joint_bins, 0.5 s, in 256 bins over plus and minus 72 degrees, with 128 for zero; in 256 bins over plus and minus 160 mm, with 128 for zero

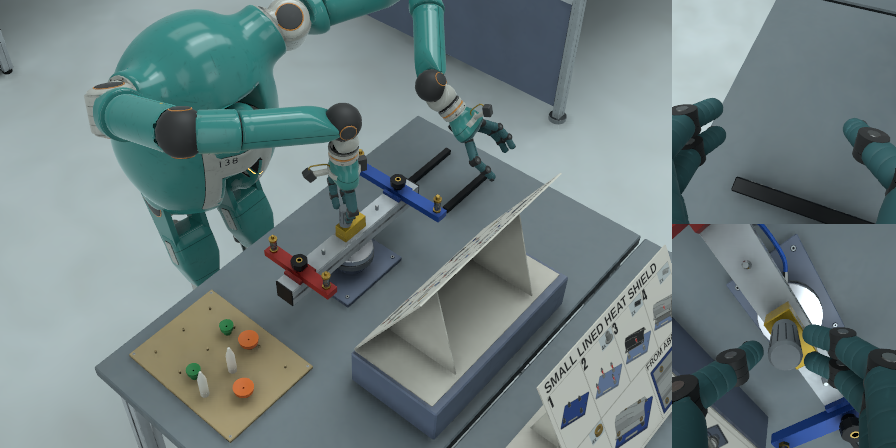R joints 124 35 -96 81 -61 80 90, 479 8 192, -1 0 -100, -91 42 1, 30, tips 0 -24 145, 12 22 147, -12 23 146. L joints 67 92 -69 119 -143 59 -3, 541 429 100, 70 26 -67, 35 -94 -1, 90, tips 0 54 146, 12 -53 147, -12 -53 146. Torso joints 470. Base. Camera 1474 -882 1560, -52 45 -73, 68 74 -3

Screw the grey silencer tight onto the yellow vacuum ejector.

122 128 139 127 119 136 33 61 128 128 128 128 128 128 128 128 128 128 129 128 128 128 128 128 182 128 128 128 128 128 128 128 128 128 127 128 128 128
